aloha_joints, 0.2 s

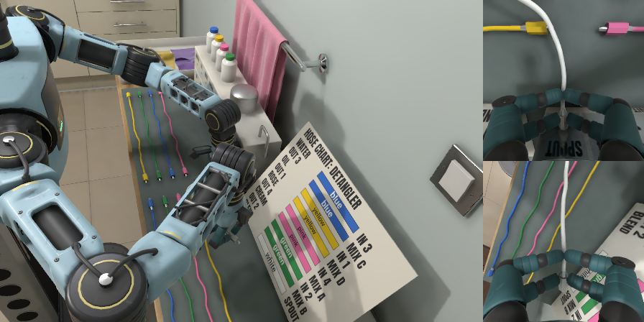R joints 82 71 -85 117 86 -89 16, 417 -290 900, 0 0 -100, 87 50 0, 0, tips 19 -7 109, 19 8 110, -19 12 109, -19 -12 109. L joints 66 0 -76 68 60 -91 -28, 493 -55 822, 6 0 -100, 3 100 0, 0, tips 19 6 109, 19 -8 109, -19 -11 108, -19 11 108. Torso joints 656. Base. Camera 224 -723 1590, 31 65 -69, 93 -34 10
[1.156, 0.001, -1.325, 1.181, 1.044, -1.593, -0.485, 0.00, 0.019, 0.006, 0.109, 0.019, -0.008, 0.109, -0.019, -0.011, 0.108, -0.019, 0.011, 0.108, 1.425, 1.245, -1.483, 2.047, 1.501, -1.547, 0.277, 0.00, 0.019, -0.007, 0.109, 0.019, 0.008, 0.110, -0.019, 0.012, 0.109, -0.019, -0.012, 0.109, 0.656, 0.000, 0.000, 0.000]

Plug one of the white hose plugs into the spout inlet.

[1.159, -0.009, -1.322, 1.152, 1.047, -1.589, -0.501, 0.00, 0.019, -0.001, 0.103, 0.019, 0.003, 0.101, -0.019, -0.003, 0.102, -0.019, 0.003, 0.102, 1.425, 1.242, -1.483, 2.042, 1.501, -1.547, 0.275, 0.00, 0.019, -0.002, 0.106, 0.019, 0.001, 0.105, -0.019, 0.006, 0.105, -0.019, -0.006, 0.105, 0.656, 0.000, 0.000, 0.000]
